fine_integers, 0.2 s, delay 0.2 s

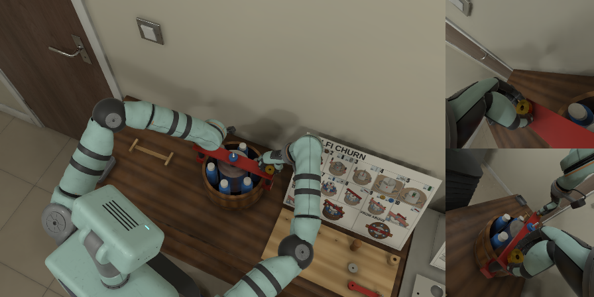R 591 -88 209, 0 0 -100, -28 96 0, 23, tips 12 21 104, 18 57 105, 3 57 105. L 536 162 208, 0 0 -100, -21 -98 0, 23, tips 14 -21 104, 18 -58 105, 3 -57 105. Base. Camera 64 -359 1352, 38 33 -86, 61 -79 -4
59118,-8801,20880,4447,-31062,-23,2297,1198,2138,10429,1774,5703,10475,315,5686,10479,53576,16187,20843,31231,-3277,17,2308,1352,-2146,10426,1765,-5768,10543,328,-5661,10502,0,0,0

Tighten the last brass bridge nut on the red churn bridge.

59129,-8816,20918,-7857,-30432,-12,728,1505,4430,9605,1689,4126,9995,415,4787,10179,53504,16240,20812,27534,-15007,42,740,1389,-4307,9710,1665,-4168,10043,399,-4937,10281,3,2,-1
